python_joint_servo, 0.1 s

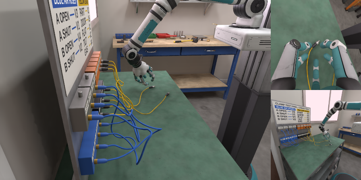R joints -5 72 72 157 -68 86, 567 -48 77, -44 -40 -80, -44 88 -19, 50, tips 0 -33 146, 31 -10 147, 20 27 146, -19 27 147, -31 -10 147. Torso joints 889. Base. Camera 638 1001 520, 1 -90 -45, -100 -1 1
arm.servo_j([-0.083, 1.265, 1.249, 2.743, -1.186, 1.509])
arm.gripper.move(0.050)
arm.move_thumb(0.000, -0.033, 0.146)
arm.move_index(0.031, -0.010, 0.147)
arm.move_middle(0.020, 0.027, 0.146)
arm.move_ring(-0.019, 0.027, 0.147)
arm.move_little(-0.031, -0.010, 0.147)
torso.move(0.889)
base.move(0.000, 0.000, 0.000)

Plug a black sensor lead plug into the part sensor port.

arm.servo_j([-0.072, 1.269, 1.248, 2.752, -1.179, 1.505])
arm.move_index(0.032, -0.010, 0.147)
arm.move_middle(0.019, 0.027, 0.146)
arm.move_little(-0.031, -0.011, 0.147)
